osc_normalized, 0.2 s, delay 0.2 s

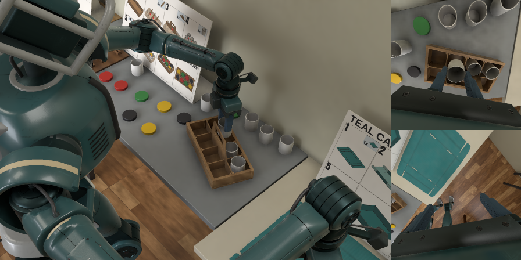R 500 -344 343, 0 0 -100, 0 -100 0, 110. L 440 258 105, 0 0 -100, 24 -97 0, 41. Base. Camera 269 -727 1124, 6 68 -73, 100 -8 1

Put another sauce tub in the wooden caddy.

[0.000, 0.000, 0.000, 0.000, 0.000, 0.000, -1.00, 0.000, -0.001, -0.008, 0.000, 0.000, 0.000, 0.32, 0.000, 0.000, 0.000]
